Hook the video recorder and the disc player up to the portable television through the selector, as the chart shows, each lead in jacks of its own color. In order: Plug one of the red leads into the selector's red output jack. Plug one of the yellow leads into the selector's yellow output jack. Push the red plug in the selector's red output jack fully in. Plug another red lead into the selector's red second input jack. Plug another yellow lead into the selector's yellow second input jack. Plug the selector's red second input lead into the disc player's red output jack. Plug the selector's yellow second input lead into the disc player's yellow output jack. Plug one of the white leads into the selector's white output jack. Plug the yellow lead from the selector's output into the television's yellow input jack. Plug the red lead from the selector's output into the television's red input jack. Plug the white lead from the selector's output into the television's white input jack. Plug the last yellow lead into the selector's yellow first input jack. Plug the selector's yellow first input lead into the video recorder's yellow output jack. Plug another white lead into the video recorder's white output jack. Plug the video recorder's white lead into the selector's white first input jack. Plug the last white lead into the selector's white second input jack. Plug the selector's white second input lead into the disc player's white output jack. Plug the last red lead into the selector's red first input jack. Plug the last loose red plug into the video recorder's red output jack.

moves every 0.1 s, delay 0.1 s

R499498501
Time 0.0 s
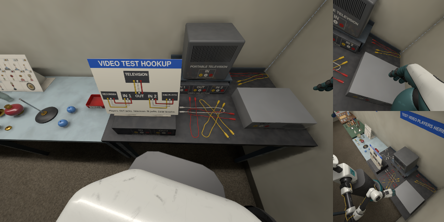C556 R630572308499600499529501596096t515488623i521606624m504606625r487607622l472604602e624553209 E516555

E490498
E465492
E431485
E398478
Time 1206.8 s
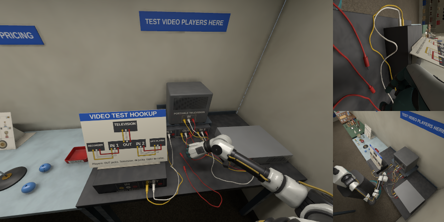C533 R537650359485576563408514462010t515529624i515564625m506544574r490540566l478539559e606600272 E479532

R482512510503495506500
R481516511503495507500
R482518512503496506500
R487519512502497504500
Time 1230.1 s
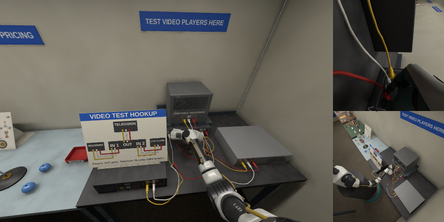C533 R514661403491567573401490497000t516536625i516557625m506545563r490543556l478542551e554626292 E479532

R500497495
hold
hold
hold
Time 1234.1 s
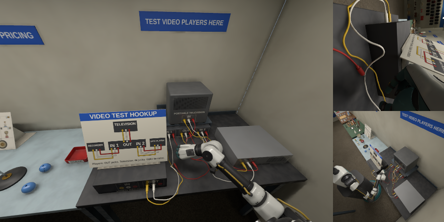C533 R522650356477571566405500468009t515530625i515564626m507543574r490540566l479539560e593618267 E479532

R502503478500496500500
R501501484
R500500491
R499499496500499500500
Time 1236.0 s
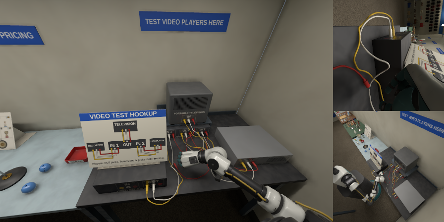C533 R523652348474571565407500463009t515530625i515564626m507543574r490540566l479539560e603609263 E479532

R500498505 B495504500
R501499506 B494504501
R502499508 B494505501
R502499510 B493506500
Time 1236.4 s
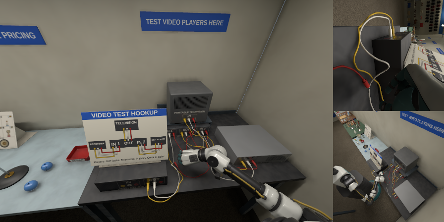C533 R524652351474571565407500463009t515530625i515564626m507543574r490540566l479539560e602610264 E479532

R502499511 B492507500
R502498511 B491507500
R503498511 B490508501
R504498513 B489509501
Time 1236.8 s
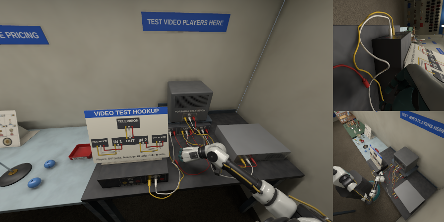C533 R526652356474571565407500463009t515530625i515564626m507543574r490540566l479539560e600611267 E479532

R504499514 B488509501
R504499514 B487510500
R504499515 B487510500
R504498516 B487511500
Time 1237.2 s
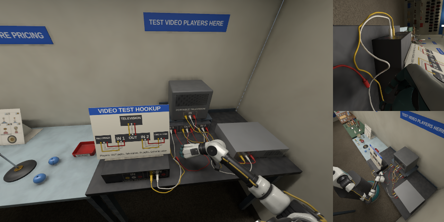C534 R527652361474571565407500463009t515530625i515564626m507543574r490540566l479539560e598612270 E479532

R504498517 B487511501
R505499517 B486511501
R504499516500501500500 B486511501
R506499517 B486511500
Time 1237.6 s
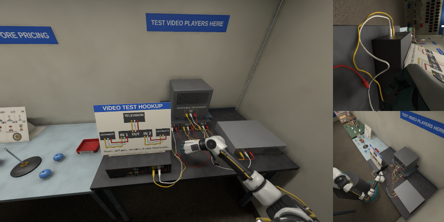C533 R530652368474571565407500463009t515530625i515564626m507543574r490540566l479539560e595613275 E479532

R506498517 B486511500
R505498517 B486511500
R504498516 B486511501
R504498516 B486511501
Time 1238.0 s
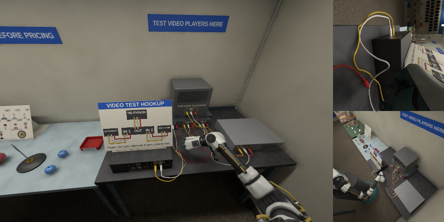C533 R532652375474571565407500463009t515530625i515564626m507543574r490540566l479539560e591615279 E479532

R504498516 B487511501
R505499516 B487510500
R504499515 B488510500
R505498514 B488509501
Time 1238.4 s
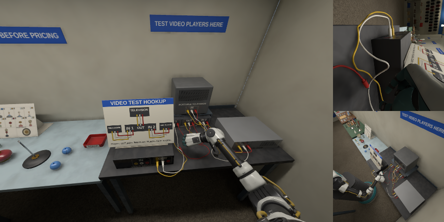C533 R534652381474571565407500463009t515530625i515564626m507543574r490540566l479539560e587616284 E479532

R504498513 B489509501
R503498512 B489508500
R503498511 B490508500
R503498510 B491507500
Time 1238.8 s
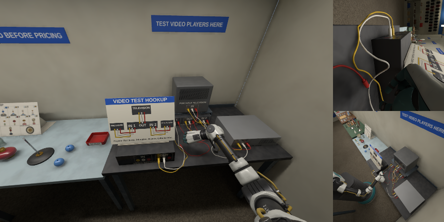C533 R536652387474571565407500464009t515530625i515564626m507543574r490540566l479539560e583615289 E479532

R503498509 B492507501
R502499508 B493506500
R501499507 B494505500
R501498505 B495504500
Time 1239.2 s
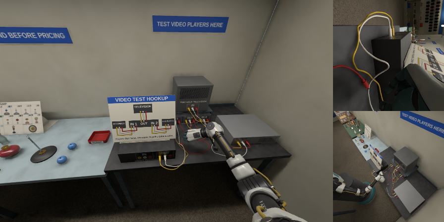C533 R537652391474571565407500464009t515530625i515564626m507543574r490540566l479539560e580615292 E479532

R501498504 B496503501
R501498503
B499501500
hold
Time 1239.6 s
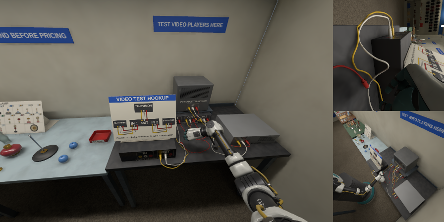C533 R538652393474571565407500464009t515530625i515564626m507543574r490540566l479539560e579614294 E479532

hold
hold
Rt500501500i500499500
R498502499500498500500
R497506499501497500500
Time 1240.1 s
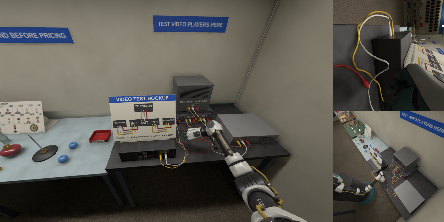C534 R538652392474571565407500464008t515531625i515563626m507543574r490540566l479539560e579614293 E479532

R496511499501495500500
R496513499501494500500
R494514499501493500500
R493515498501494500500
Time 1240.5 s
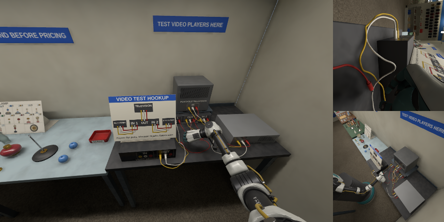C534 R536657393469570564410500457007t515531625i515563626m507543574r490540566l479539560e575615295 E479532

R491514497
R492511497
R493507497
R495505497
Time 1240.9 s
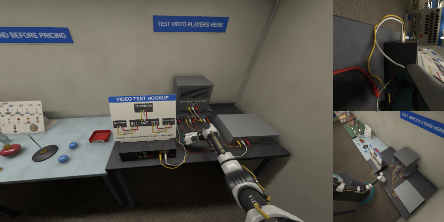C534 R533663392467570563412500453007t515531625i515563626m507543574r490540566l479539560e571616297 E479532

hold
hold
R499498499
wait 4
R499497497
hold
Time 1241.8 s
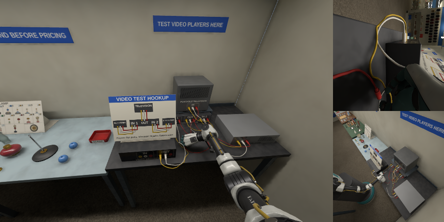C534 R532665392467570563412500453007t515531625i515563626m507543574r490540566l479539560e570617297 E479532

R500497497
hold
hold
hold
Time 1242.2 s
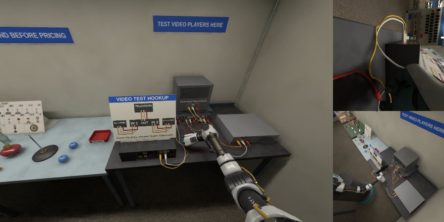C534 R532664391467570563412500453007t515531625i515563626m507543574r490540566l479539560e570617296 E479532

R497503500501500500500
R495508500503501500500
R495513500
R497512499502501499500
R498507499
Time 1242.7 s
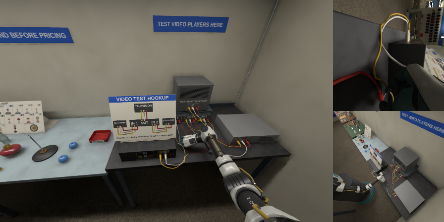C534 R531668392467568565411501454007t515531625i515563626m507543574r490540566l479539560e569618296 E479532

hold
hold
hold
R500500499t500505500i501495500
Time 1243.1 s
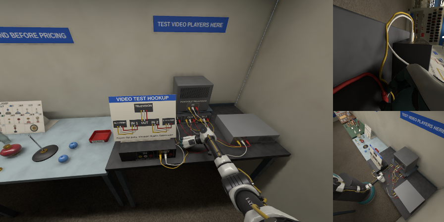C533 R531670392468568566411502454007t515531625i515562626m507543574r490540566l479539560e568619296 E479532

hold
R501501499t500505500i501494500
Rt500505500i501493500
Rt500503499i501495499
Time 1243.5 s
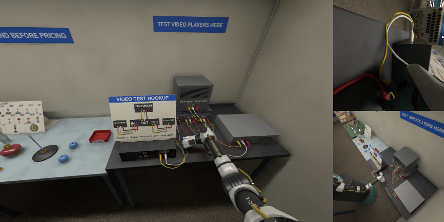C533 R531669392468568566411502454002t515536625i515561627m507543574r490540566l479539560e568619296 E479532

Rt501509497i502489496m500500499r500500499l500501499
Rt501514495i503483494m500500497r500500497l501500497
Rt501516495i503481494l501500497
Rm500500497r500500497l501500497
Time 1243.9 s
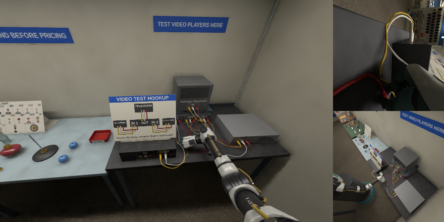C533 R531669392467568566411502454000t515538624i515559626m507544572r490540564l479539558e568619296 E479532

Rm500500497r500500497l500500497
Rm500500497
Rt502514495m500500497r500500497l500500498
R500500500
R500499499m500500497r500501497l500501498
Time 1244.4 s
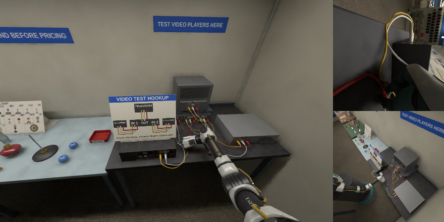C533 R531669392468568566411502454000t515538624i515559627m507544567r490540560l479539554e568619296 E479532

R500497499
R501496499m500500497
R502495498t502513496i503484495m500501498r500501499l500501499
R503494496t501509497i502488496
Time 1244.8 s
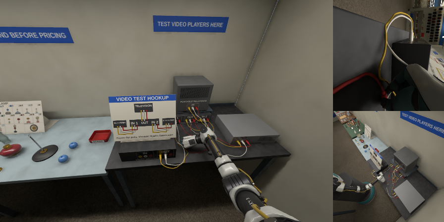C534 R531669392468568566411502454000t515538625i516559627m507544564r490541557l479540552e568619296 E479532

R505494494t501508498i502490497r499501500l500501500
R507493494m500500501
R509494494m500500502r500500501l500500501
R509494495
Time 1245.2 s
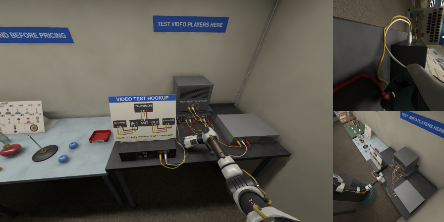C534 R534667390468568566411502454000t515536625i516558627m507545564r490542557l478541552e571619294 E479532

R509495495
R508496494
R506497495
hold
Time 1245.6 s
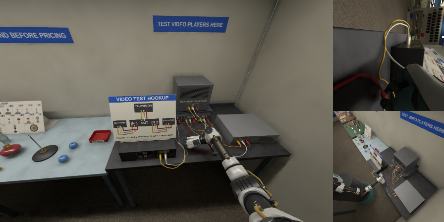C534 R537666388468568566411502454000t515536625i516558627m507545565r490542558l478541553e575618292 E479532

R500498498
hold
hold
R500498497500501500500
R502497494500502500500
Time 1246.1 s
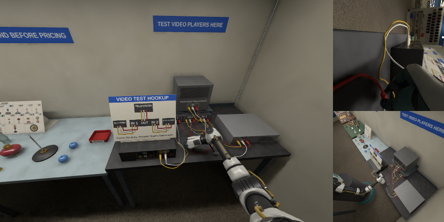C534 R538666388468568566411502454000t515536625i516558627m507545565r490542558l478541553e576617292 E479532

R504496491500502501500
R505495490500503501500
R506495489500503500500
R505495488500504500500
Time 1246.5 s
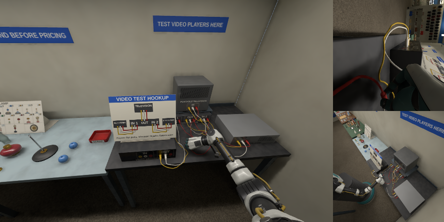C534 R539665386469568566410501457000t515536625i516558627m507545565r490542558l478541553e580617288 E479532

R506495487500504500500
R504496486500504501500
R504495487500503500500
R503496487500503500500
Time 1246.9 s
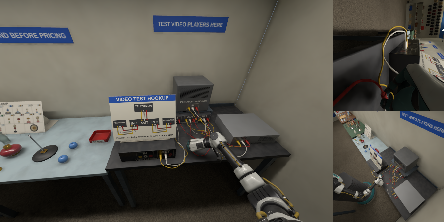C533 R542664381473568568407501462000t515536625i516558627m507545565r490542558l478541553e587616282 E479532

R502496487500504500500
R501497486500504500500
R500496486500504499500
R499496486500503498500
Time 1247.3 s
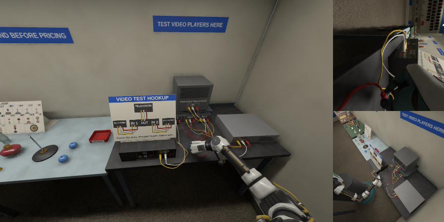C533 R543663376477568569406501467000t515536625i516558627m507545565r490542558l478541553e593614277 E479532

R498496486501503498500
R498496486501504499500
R498496486500504499500
R498496486500504499500
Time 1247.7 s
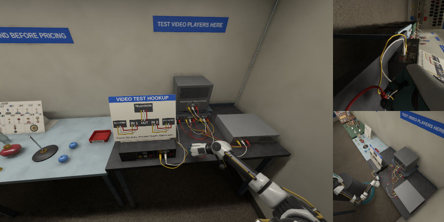C533 R543662371482568571404504472000t515536625i516558627m507545565r490542558l478541553e598611272 E479532

R497497486501503499500
R496497486501503499500
R494497487501503499500
R494496487501504499500
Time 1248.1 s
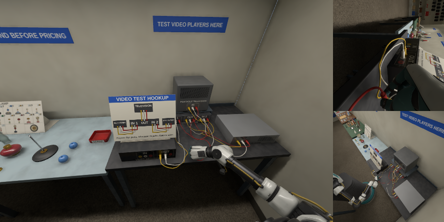C533 R542662366486568572403505476000t515536625i516558627m507545565r490542558l478541553e602608267 E479532

R493497487501504499500
R493497487501503499500
R492498488501503499500
R492497489501503500500
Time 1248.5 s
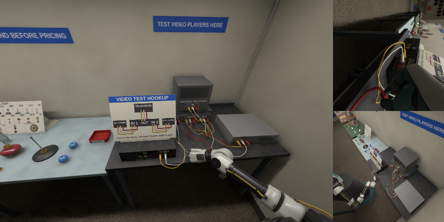C533 R540661361490568573402506481000t515536625i516558627m507545565r490542558l478541553e603608262 E479532

R491497488501503500500t502510497i501491497r500500501l501500501
R491497489501503500500
R491498490
R492498492501502499500
